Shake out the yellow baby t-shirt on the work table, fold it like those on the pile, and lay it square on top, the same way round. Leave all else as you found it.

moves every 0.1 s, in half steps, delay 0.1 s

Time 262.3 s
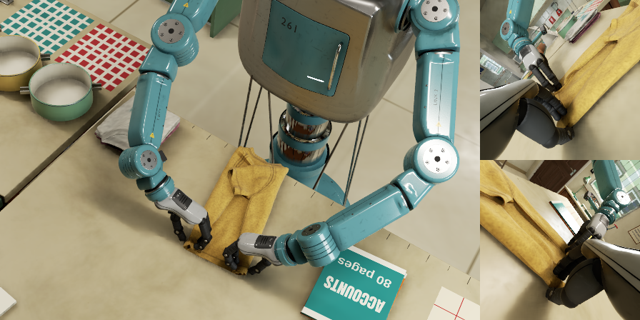C551 R508843471507598482591486461025t515527624i521567625m505566625e493770549 L538843456481598500592517465024t515473624i521433626m504434625e624776480

R505506498m499495500 L496502500
R509506500t500504500i500496500m499495500 L495502502t500496500i500505500m500505500
R509506500t500504500i500496500m500495500 L496502500t500497500i500504500m500505500
R507506499t501504500i500496500m500495500 L496502500t500497500i500504500m500505500
R510506498t501505500i500496500m500495500 L496502500t500496500i500505500m500505500
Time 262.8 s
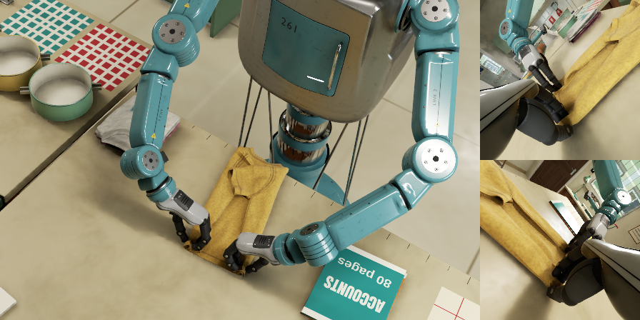C551 R509844471507598482591486461014t514531624i521561625m504559626e494770549 L537844456482598500592517465011t515468624i521442625m504441625e624776480

Rt501505500i500495500m500494500 L496502500t500496500i500505500m500505500
R504506500t501505500i500496500m500494500 L495502502t500496500i500505500m500505500
R504506500t501506500i500495500m500494500 Lt500495500i500506500m500505500
Rt501506500i500495500m500494499 Lt500495500i500506499m500506500
Rt501508499i500494500m500494499 Lt500494499i500507498m500506499
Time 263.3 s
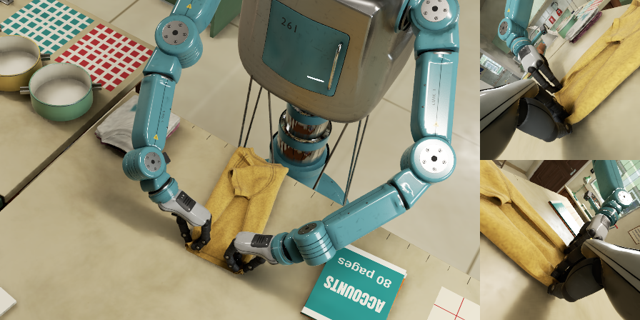C551 R510843470507598482591486461004t514534625i521555626m504551626e495770548 L536844457481598500592517465002t515465625i521447626m504447626e623776480

Rt501504499i500494499 Lt500496499i500503499m500502499
Ri500493498 Lt501491497i499506498m500503498
Rt501510497i499495498m501496498 Lt501487496i499508497m500505497
Rt502515496i499494497m501495497 Lt501486496i499509497
Rt502517495i499493497
R499506502
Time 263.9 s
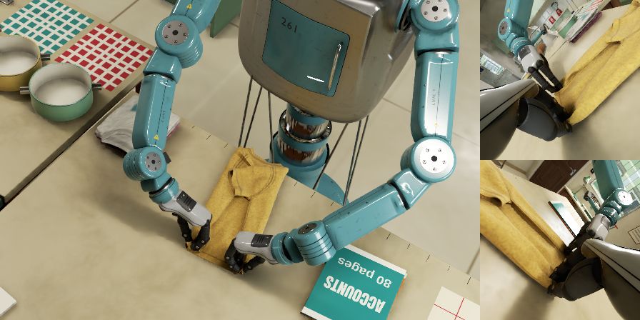C551 R510843470507598482591486461000t514535625i521551625m504549627e495770548 L536843457481598500592517465000t515465625i522449626m503449626e623776480

R498502499497500501500t503523492i498488495m501492495 L499500497497502501500t502479492i498513494m501507496
R496496498492500503500t504533486i497482491m501488493 L499492497493502505500t504469486i497520490m502511494
R494490495486502506500t505536483i497479490m501487493 L496484494488502510500t504464483i497523488m502512493
R495486493481502506500 L494482488485504513500
R492484489479502506500t503529487i497484492m498488493 L492482485484506514500t504465483
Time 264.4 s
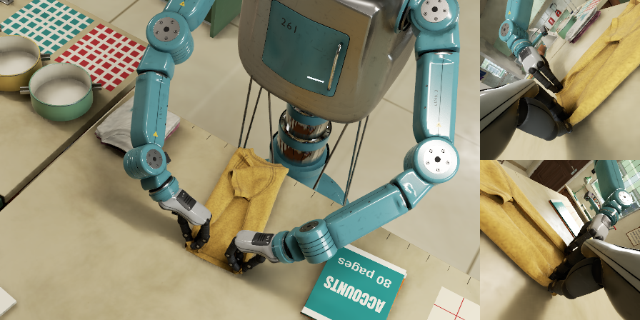C551 R510843470505597477591486461000t516538625i522550625m507550627e489770551 L536842456478597496591519463000t515464625i521450626m507449626e625776480

R486486487479504503500t502522492i498489495m498491495 L490486484485506517500e508502502
R482488487479504503500t501520493i498491496m498492496 L486488484485506517500
R477492487479502503500 L483492485483506516500
R477496487480502504500 L482496487487506514500
R483500489486502502500 L486500489490504511500
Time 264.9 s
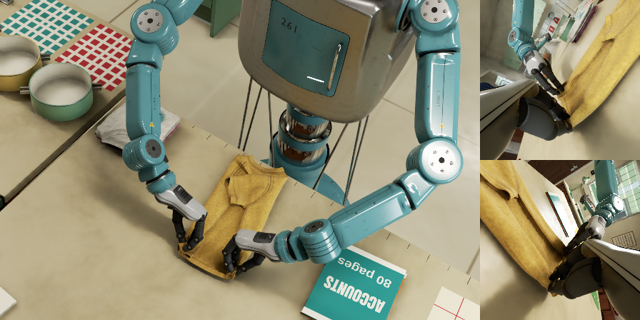C551 R506839466501592460591483461000t515537625i521550625m504549626e481771557 L532838452465592484586525456000t516464625i521450626m508449626e626777481

R490500493 L488500492495502506500
R495500497497500501500
hold
hold
hold
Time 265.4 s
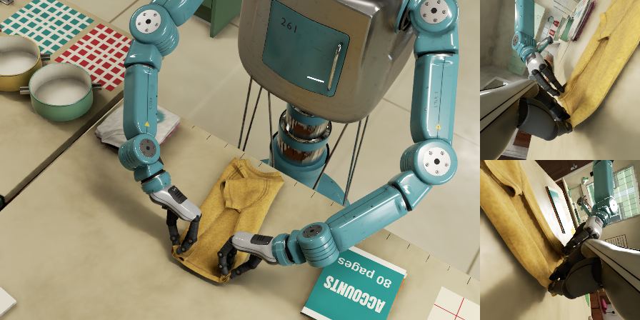C551 R503839464499588452591481462000t515537625i521550625m503549627e481772558 L529838449459589480583528452000t516464625i521450626m508449626e624779482

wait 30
R502486505497500501500 L500486504496502503500
R504468511495500502500 L502472510496502505500
R506454519495498502500 L506460516494502504500
R510450525495498502500 L507452523493502505500
R510450529493498501500 L509452527492502507500
